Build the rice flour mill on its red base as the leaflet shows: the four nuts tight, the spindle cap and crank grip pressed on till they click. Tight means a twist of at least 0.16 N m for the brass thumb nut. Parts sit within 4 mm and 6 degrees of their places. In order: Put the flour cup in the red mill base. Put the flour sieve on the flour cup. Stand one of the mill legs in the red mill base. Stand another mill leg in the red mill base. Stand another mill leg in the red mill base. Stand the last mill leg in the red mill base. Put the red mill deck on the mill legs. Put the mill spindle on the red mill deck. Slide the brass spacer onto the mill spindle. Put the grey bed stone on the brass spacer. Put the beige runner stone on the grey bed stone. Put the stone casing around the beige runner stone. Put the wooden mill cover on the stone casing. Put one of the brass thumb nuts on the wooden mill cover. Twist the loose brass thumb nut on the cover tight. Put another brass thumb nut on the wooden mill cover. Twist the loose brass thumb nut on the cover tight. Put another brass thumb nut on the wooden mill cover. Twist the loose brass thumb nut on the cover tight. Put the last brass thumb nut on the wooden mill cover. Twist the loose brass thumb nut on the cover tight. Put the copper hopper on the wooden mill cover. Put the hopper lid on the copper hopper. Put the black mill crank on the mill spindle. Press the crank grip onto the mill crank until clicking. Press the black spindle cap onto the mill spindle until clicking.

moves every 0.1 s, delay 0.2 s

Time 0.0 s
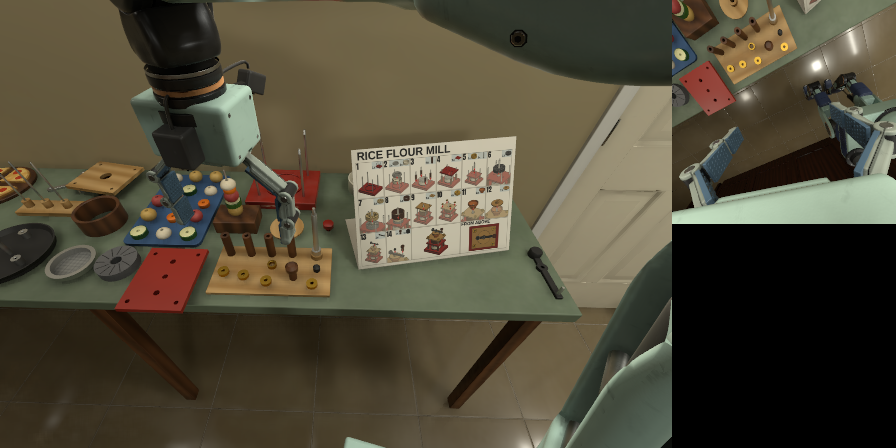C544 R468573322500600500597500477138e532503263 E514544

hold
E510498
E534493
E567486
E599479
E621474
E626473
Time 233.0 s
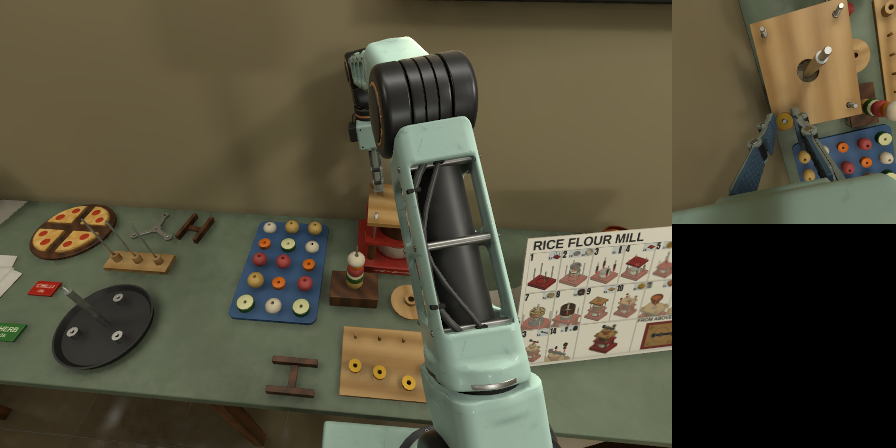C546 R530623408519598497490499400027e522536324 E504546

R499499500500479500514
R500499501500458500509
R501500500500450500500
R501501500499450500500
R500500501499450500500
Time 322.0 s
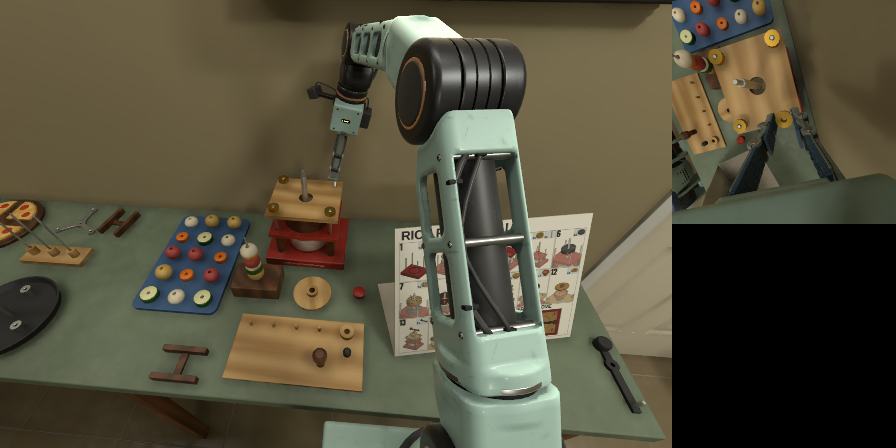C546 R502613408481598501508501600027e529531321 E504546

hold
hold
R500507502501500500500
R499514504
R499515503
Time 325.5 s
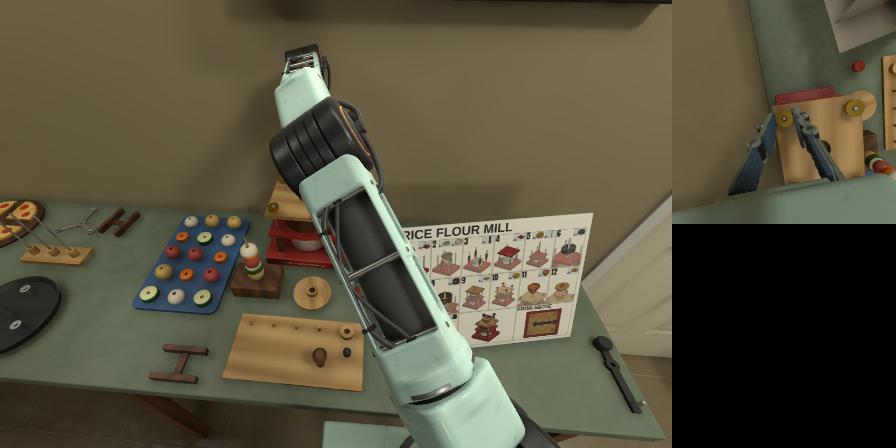C546 R501623411518598502510500400034e498549324 E504546

R502500501500449499500
R501500500500449499500
R501500499499450500500
R502500500499449500500
R501500500500450500500
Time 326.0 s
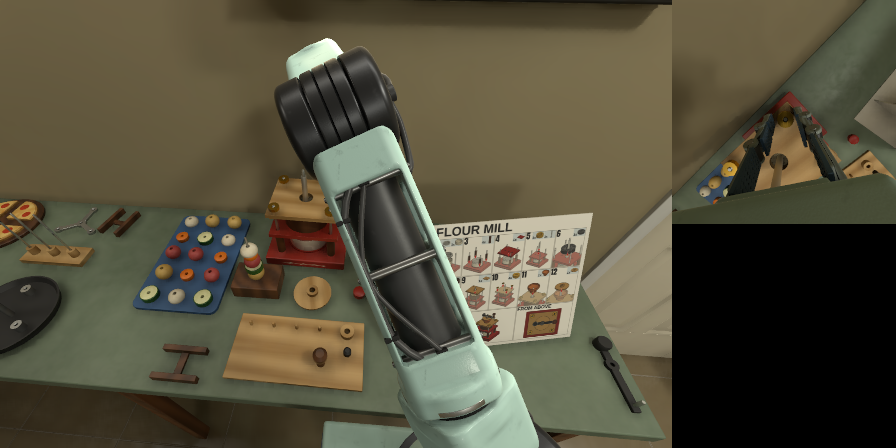C546 R501622411509598517588500453036e502534315 E504546

R500500500500449500500
R500500500499449500500
R501501500499449500500
R500501501500450500500
R500500501500450500500
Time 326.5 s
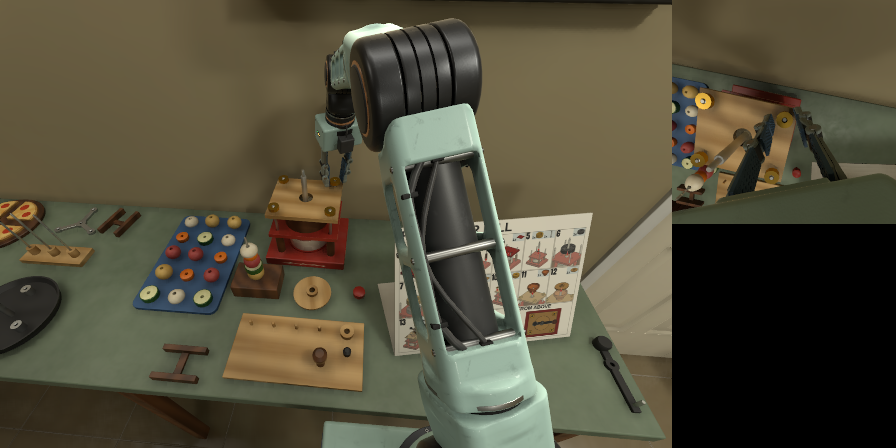C546 R501622411491598517589500546036e517528316 E504546

R500501500499449500500e516515517
R500501500500452500485
R499501500500467500500
R500500500500489500500
R501500500500517500500
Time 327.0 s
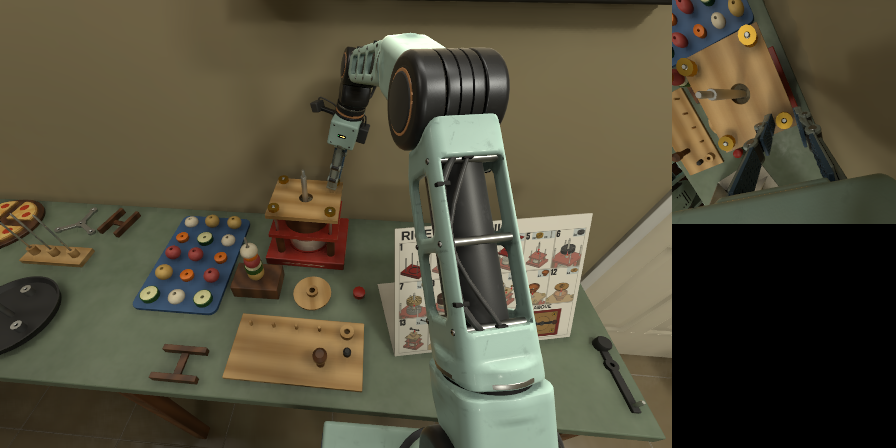C546 R501622411481598504518499598032e528534324 E504546

R501500500500540500500
R501499500500550500492
R501499500500553500500
R501499500500551500500
R500499499500551500500
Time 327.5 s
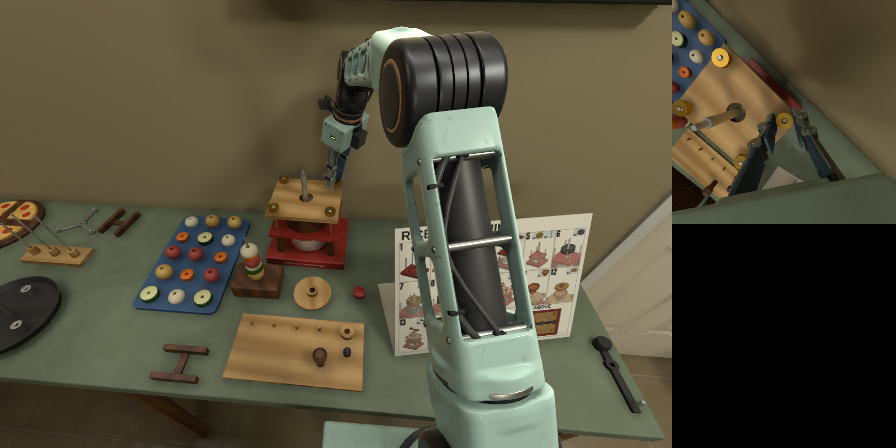C546 R501622411485598513566500575027e525530320 E504546

R500499499500552500500
R500498499500552500500
R500498499500552500500
R499498499501552500500e471515500
R499498499501552501500
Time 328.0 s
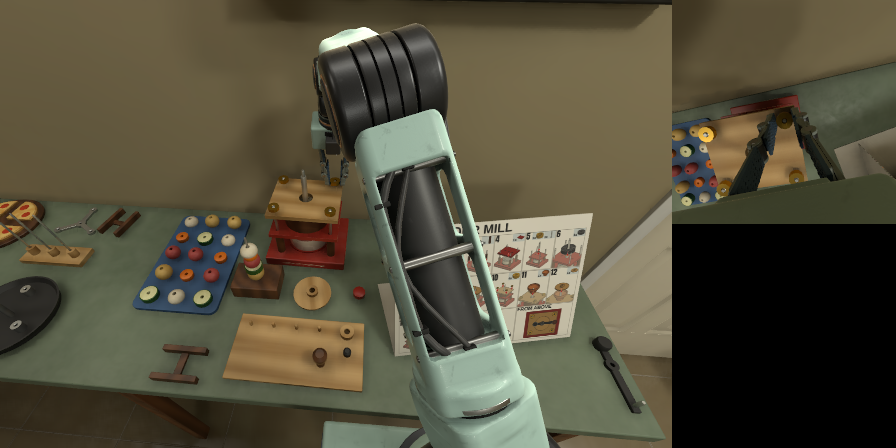C546 R501623411503598519599500487027e511529314 E504546

R499498500501551501500
R499498500501552501500
R498498500502552500500
R498498500502552500500
R498498500502547501500
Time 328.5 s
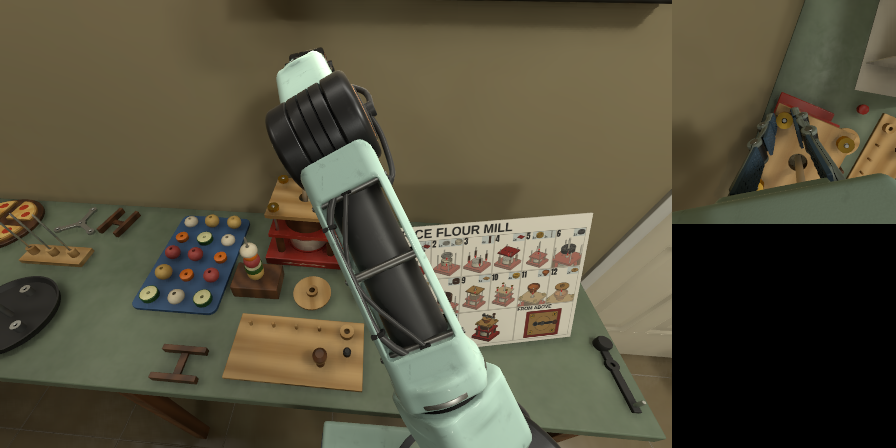C546 R501623411517598507543499410027e499540318 E504546

R498499500501529501500
hold
hold
hold
R498498501501478501515
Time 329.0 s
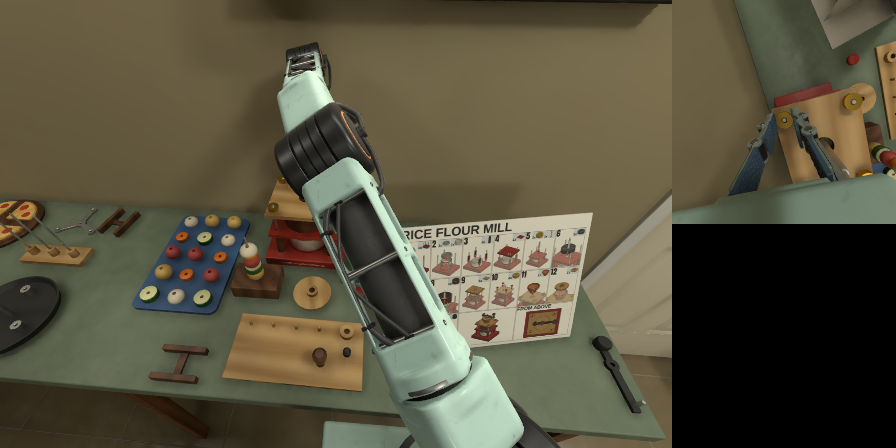C546 R501622411519598497489500401027e499551326 E504546

R499498501500457501509
R501499499500450500500
R502501500500449499500e504471480
R501500499500449499500
R500500499500450500500
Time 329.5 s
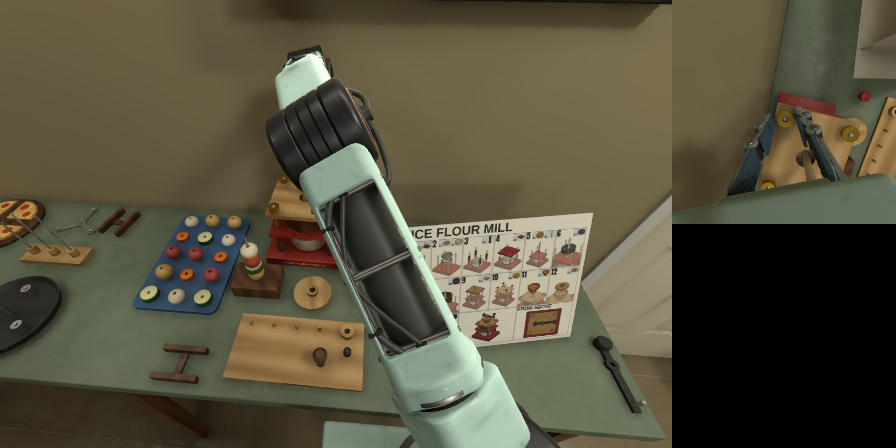C546 R501622411516598509547500412036e499542320 E504546

R501500500499450500500
R501500500499450500500
R500500500500450500500
R500500500500450500500
R501500500499449500500e524497506
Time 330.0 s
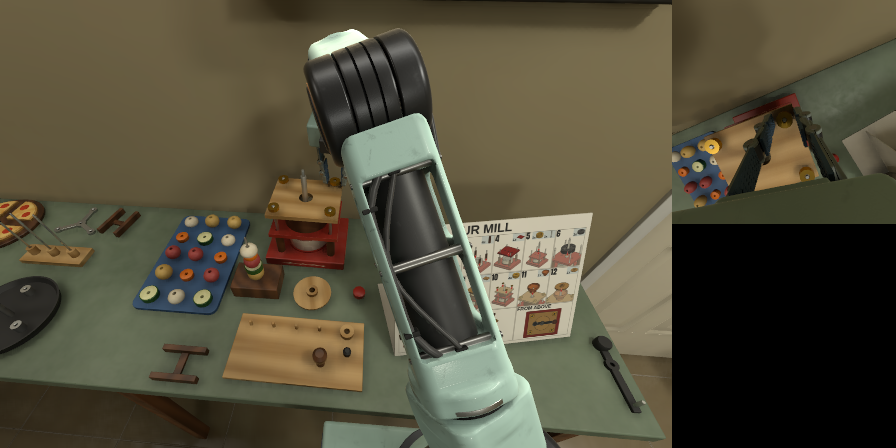C546 R501622411502598519599500488036e508530314 E504546

R500501500499449500500
R499501500500450500500
R500500500500452500485
R501500500500468500500
hold
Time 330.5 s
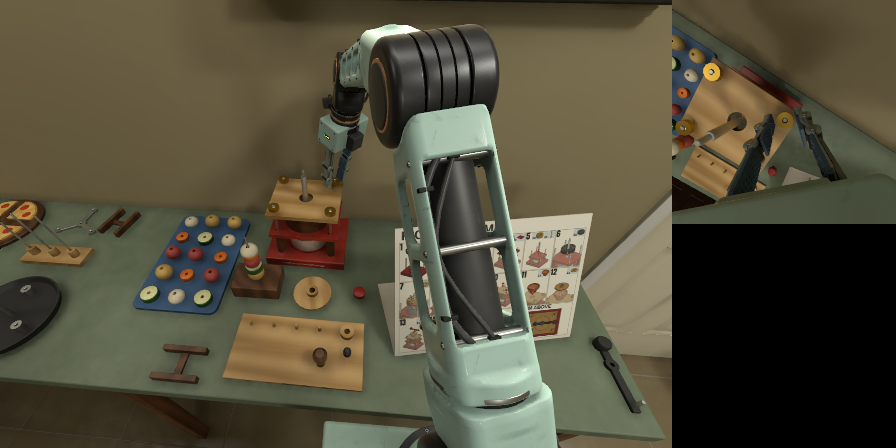C546 R501622411486598513566500575036e522529318 E504546

R500500500500517500500
R500500500500540500500
R500500500500550500493
R500500500500551500504
R500500500500551500500
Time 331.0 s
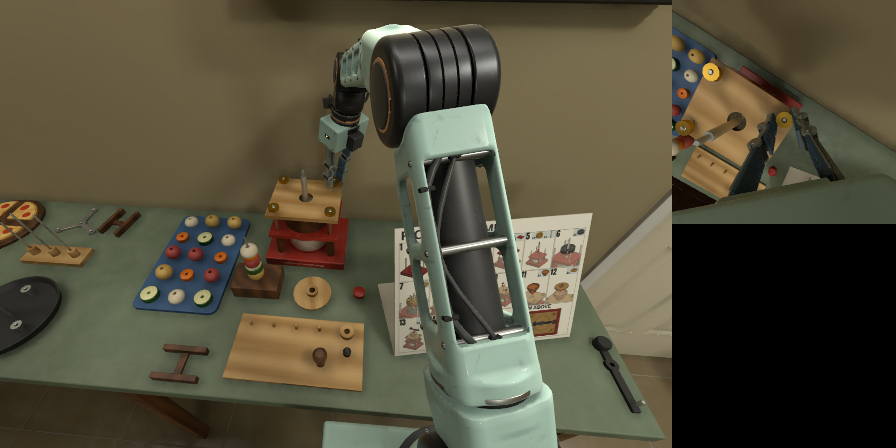C546 R501622411488598516580500560027e522529318 E504546

R500499500500552500500
R500499500501552500500
R500499500501552500500
R500499501501551501500
R500499501501551501500e478523508
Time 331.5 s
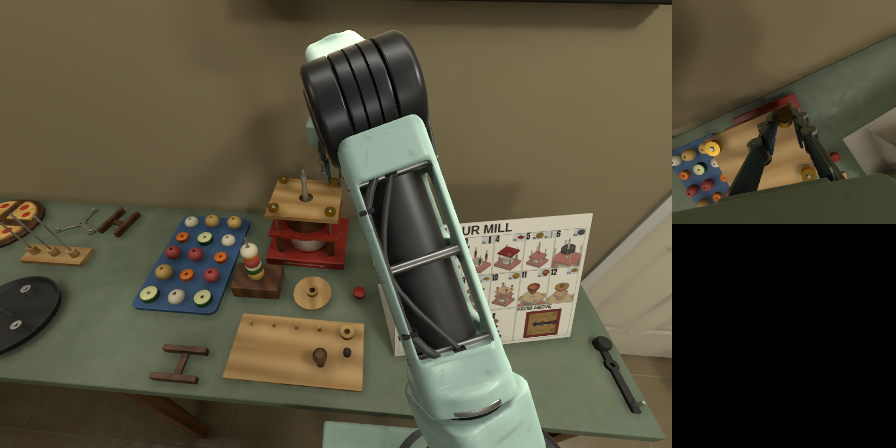C546 R501623411507598518594500467027e508530314 E504546

R500499501502552500500
R500499501502551500500
R500499501502550500500
R500499500502547500500
R500499500502530500500
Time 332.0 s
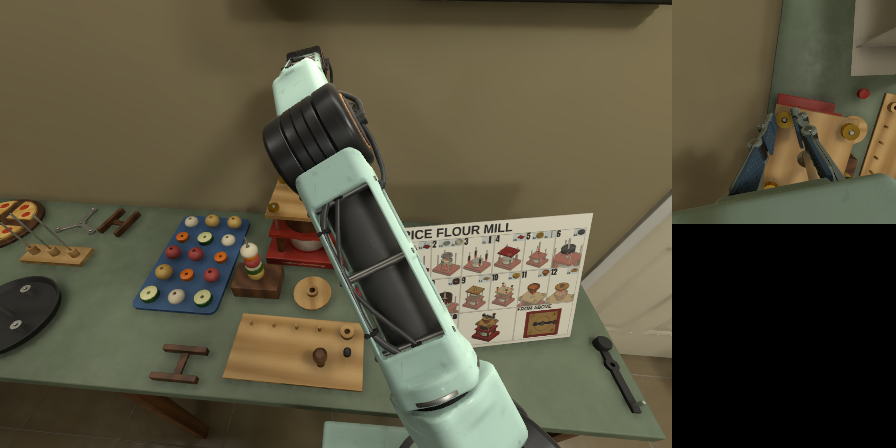C546 R501622411518598504525499403027e498544320 E504546

hold
R500500500501502500500
hold
hold
R500500501500478500515
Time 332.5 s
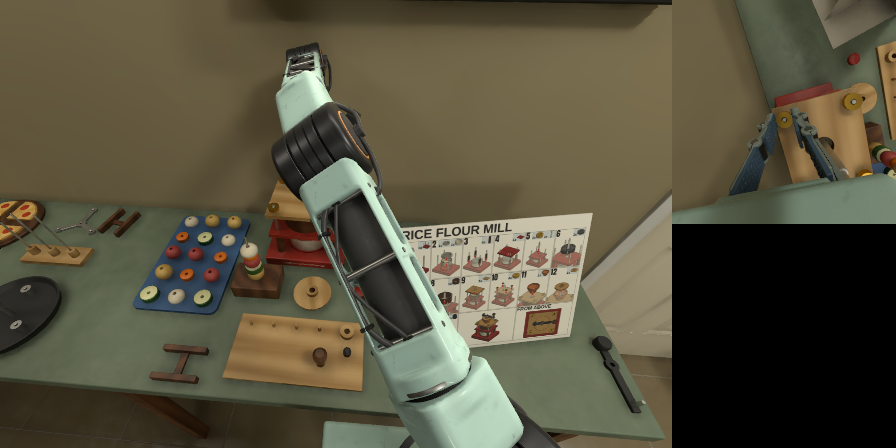C546 R501622411519598498489500401027e498551325 E504546

R500499501500456500509
R500499500500449500500
R500500500499449500500
R500500500499449499500
R500500500500448499500
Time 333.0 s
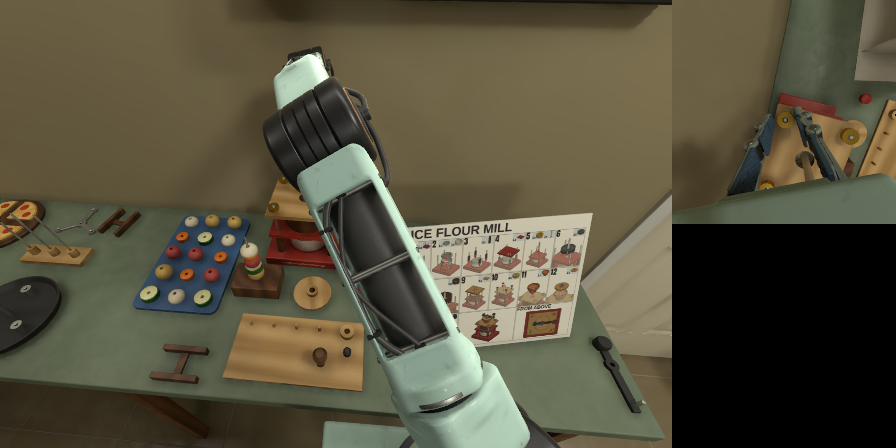C546 R501622411516598510548501412036e498542319 E504546

R500500499500448500500
R500500500499448500500e523484496
R501500500499448500500
R500501500499449500500
R500500500500450500500
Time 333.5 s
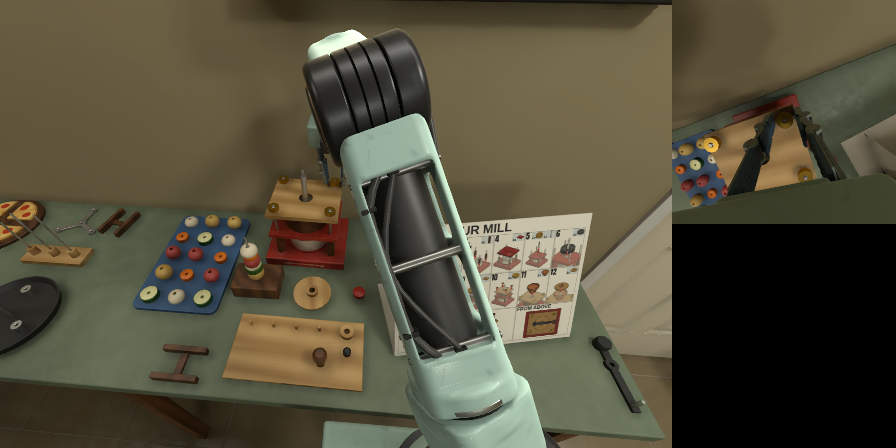C546 R501622411501598519600500493036e508530314 E504546

R500500500500448500500
R500500500499448500500
R500501500499449500500
R499501500499449500500
R500501500500452500485
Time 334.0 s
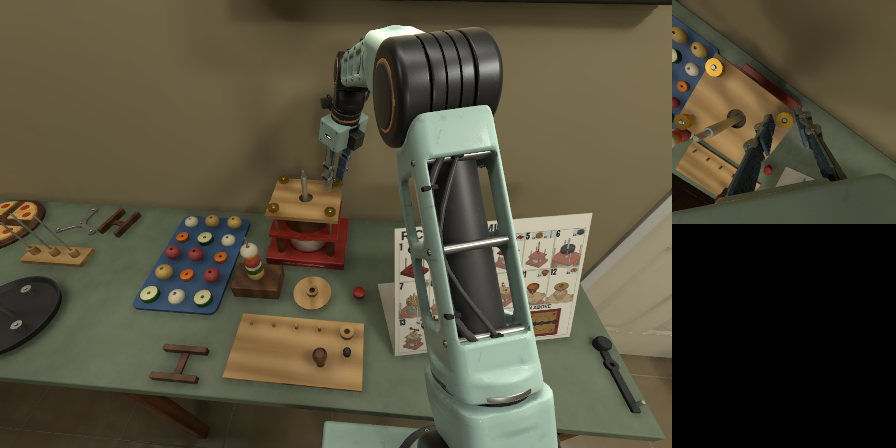C546 R501622411485598512562500579036e523529319 E504546

R500501500500467500500
R500500500500488500500
R500500500500518500500e493492492
R500500500501541500500
R500500500501551500493
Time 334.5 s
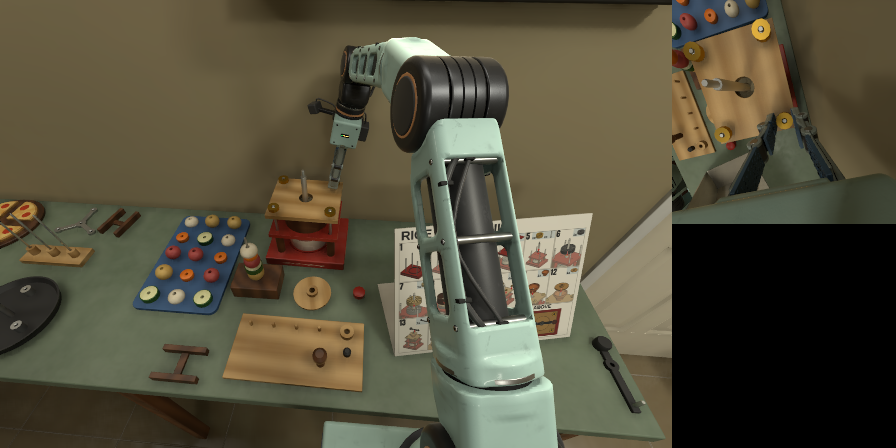C546 R501622411481598502512500599027e529536326 E504546

R500499500500553500500
R500499501500553500504
R500499500500551501500
R500499500500552501500
R500498500500553500500
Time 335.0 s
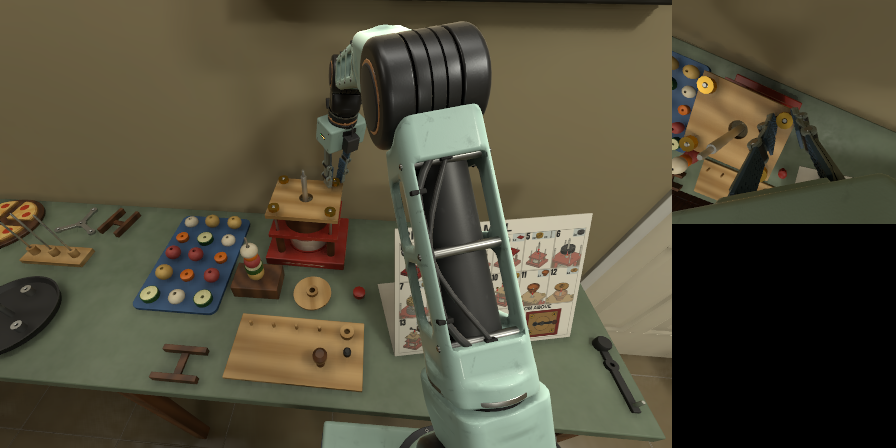C546 R501623411491598518588499547027e520528317 E504546

R500498500500553500500
R500498500501552501500e472515500
R500498500501553501500
R500498500502552500500
R499498500502551500500
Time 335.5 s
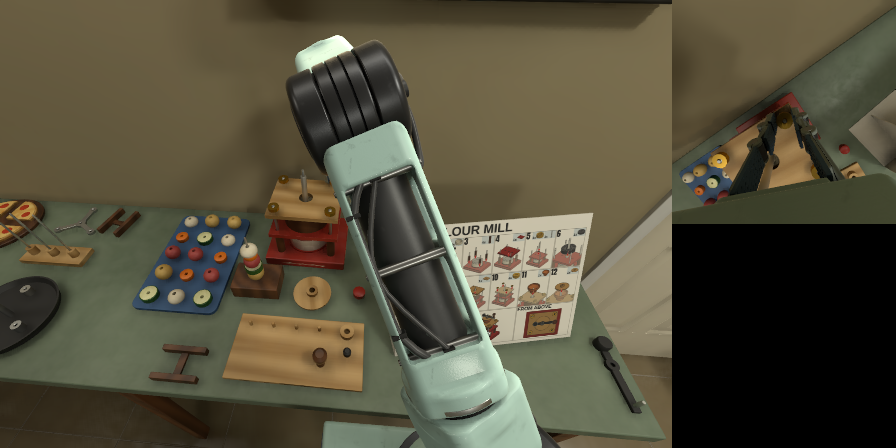C546 R501623411509598516587500450027e505532315 E504546

R499498500502552501500
R499498500501552501500
R499499500501548500500
R499499500502530500500
R499499500502510500500
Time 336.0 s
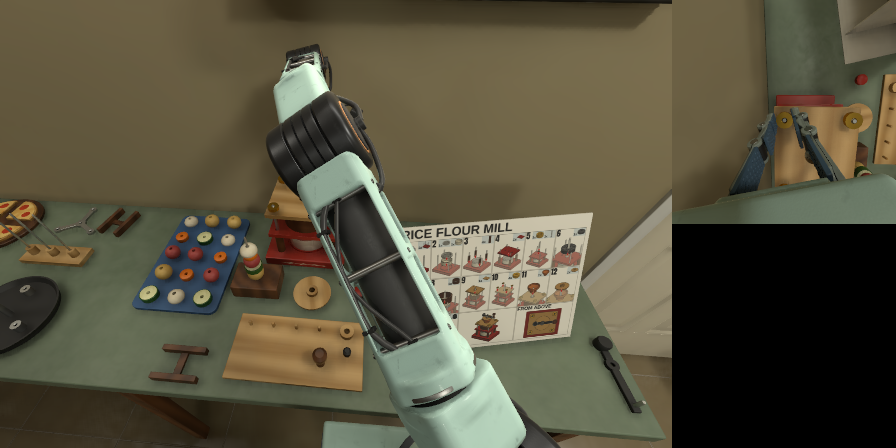C546 R501622411519598500507499400027e498547322 E504546

hold
hold
R499499500500478501514
R500499501500457501509
R501500500500449500500
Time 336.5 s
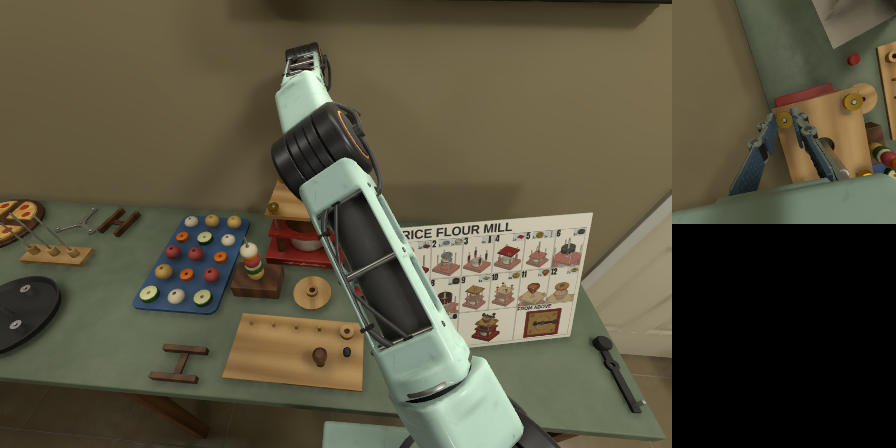C546 R501622411519598499493500400026e498551325 E504546

R501501500499449499500
R500501500499448499500
R500500500500449500500e514477488
R501500499500450500500
R500500499499449500500
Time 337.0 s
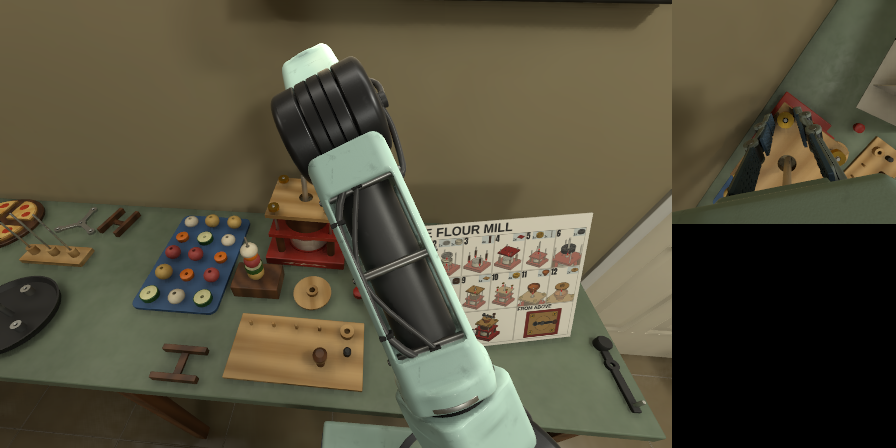C546 R501622411512598515578500437035e501536316 E504546

R500500500499450500500
R500500500500450500500
R500500500500450500500
R500501500499449500500
R500501500499449500500
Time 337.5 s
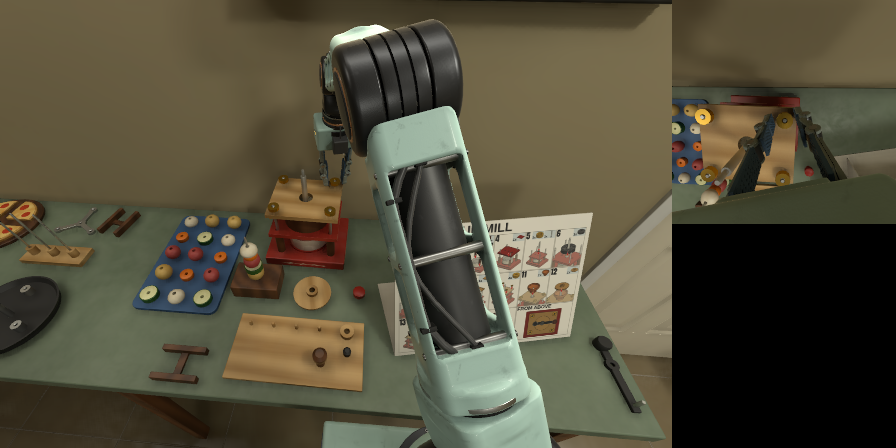C546 R501622411494598519596500529035e514528315 E504546

R500501500500449500500
R499500500500450500500
R500500500500452500485
R500501500500468500500
hold
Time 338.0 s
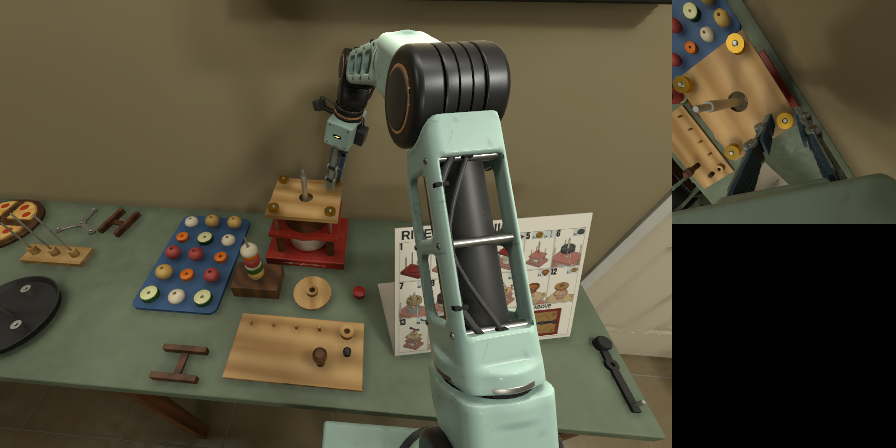C546 R501622411482598507531499595035e527532322 E504546

R499500499500516500500
R500499500500540500500e486485485
R500499500500551500500
R500499500501553500500
R500500500501552500500
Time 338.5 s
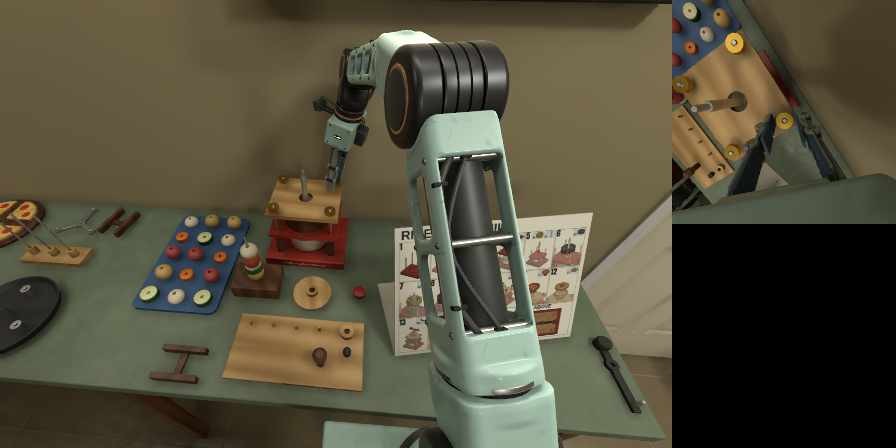C546 R501622411483598509548500587030e526532322 E504546

R500499500500551500500
R500499500500552500493
R500499500500551500500
R500499500500552501500
R500499500501552501500
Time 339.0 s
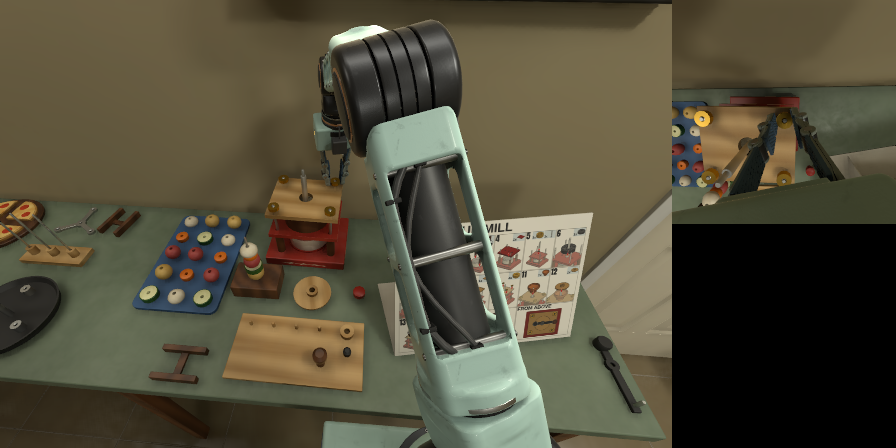C546 R501623411499598519600500507025e514528315 E504546

R500498500501552501500
R500498500501552501500
R500498500501552500500e481525511
R499498500502552500500
R499499500502551500500
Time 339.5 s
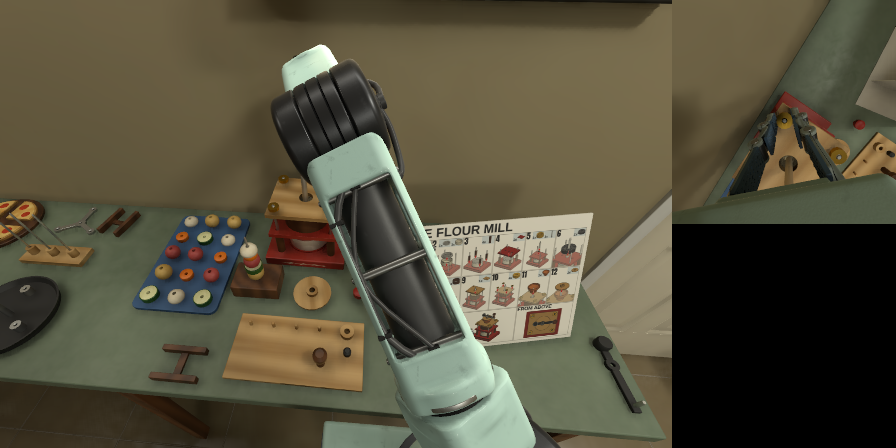C546 R502623411515598511561499420025e501537317 E504546

R499499500502548500500
R499499500502530500500
hold
hold
hold
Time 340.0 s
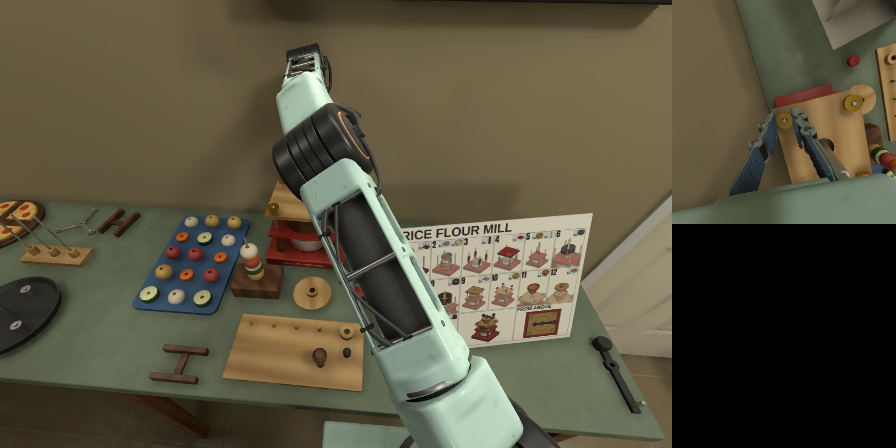C546 R502623411519598497489500401025e498551325 E504546

R499499501500479500515
R499499501500457500510
R500499501500449500500
R502500500499449500500
R501500500499449500500
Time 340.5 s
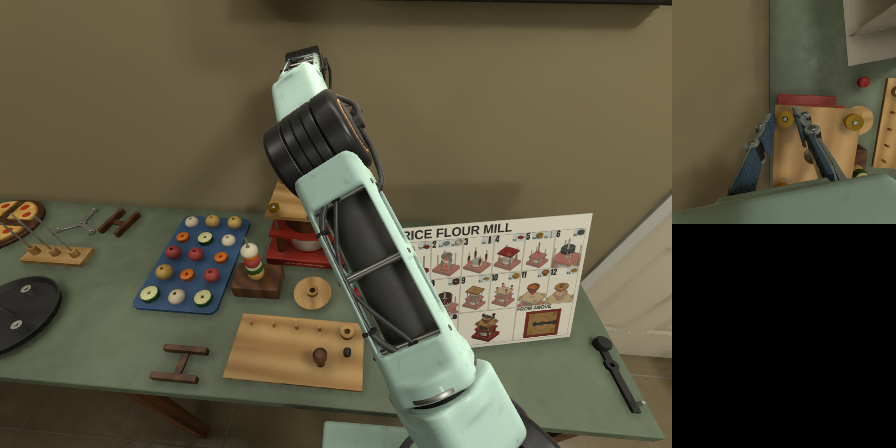C546 R501623411518598506530500405035e497546322 E504546

R500500500500449500500
R500500500500450500500e518481492
R499501500500449500500
R499501500499450499500
R500500500499450499500
